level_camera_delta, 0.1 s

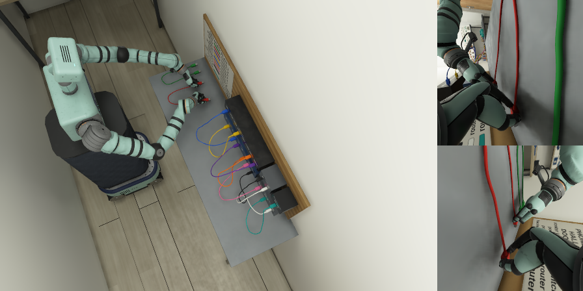R -47 1698 915, 70 71 10, -14 0 99, 3, tips 12 29 104, 13 51 105, 6 38 52. L -89 1715 1035, 69 70 17, -24 0 97, 2, tips 13 -29 104, 13 -51 106, 6 -37 61. Base. Camera 2576, 2 94 35, 100 -2 0

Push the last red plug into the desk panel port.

R500500500500500500497t501512496i502488496m500500500 L500503502500500501498t503476489i505525487m500500497 B500500500
